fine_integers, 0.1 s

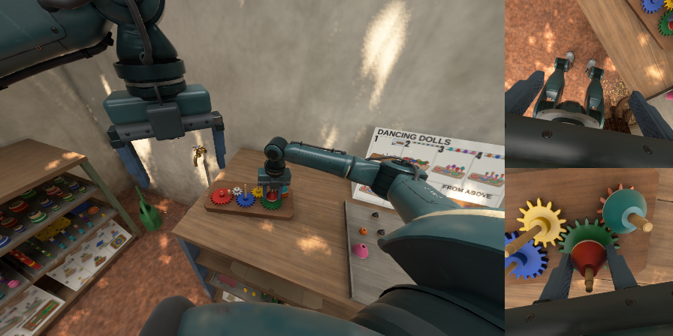R 485 -272 68, 0 0 -100, -39 -92 0, 43. L 352 -14 376, 0 0 -100, 0 -100 0, 110. Base. Camera 109 -34 550, 72 -30 -62, -39 -92 0
48533,-27206,6756,30779,-6194,35,4264,35199,-1430,37634,-31413,-9,1,11000,0,0,0

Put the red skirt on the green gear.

48542,-27213,6594,30792,-6193,44,3555,35208,-1414,37651,-31415,-7,3,11000,3,2,1
